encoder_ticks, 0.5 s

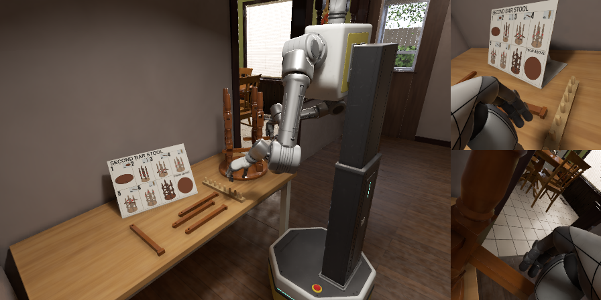R joints 13 30 -50 97 -8 -83 96, 537 -259 789, 0 1 -100, 75 -66 -1, 44, tips 14 21 134, 25 81 135, 7 81 135, -11 81 131. L joints -13 33 -50 104 -33 -63 121, 385 244 748, 25 -23 -94, -68 -73 0, 44, tips 14 -21 134, 25 -81 135, 7 -81 135, -11 -81 132. Torso joints 872. Base. Camera -435 1142 1411, 65 -65 -39, -72 -70 -4
2194,2394,1484,3147,1962,1100,3146,44,14,21,134,25,81,135,7,81,135,-11,81,131,1899,2424,1484,3234,1670,1327,3424,44,14,-21,134,25,-81,135,7,-81,135,-11,-81,132,872,0,0,2048

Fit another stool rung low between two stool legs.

2057,2497,1515,3254,1919,1164,3183,44,14,21,134,25,81,135,7,81,135,-11,81,131,1900,2423,1484,3232,1671,1328,3425,43,14,-21,134,25,-81,135,7,-81,135,-11,-82,132,872,0,0,2048
